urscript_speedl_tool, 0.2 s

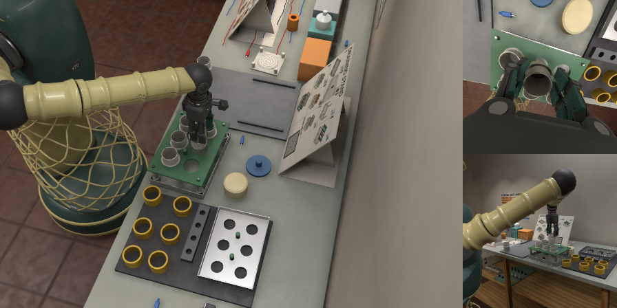R -101 1167 919, 0 100 0, -33 0 -94, 51. Camera 1354, -1 82 58, 100 1 0

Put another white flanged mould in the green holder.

speedl(in_tool([0.005, 0.010, 0.082, 0.00, 0.00, 0.00]), a=5)
rq_move(162)
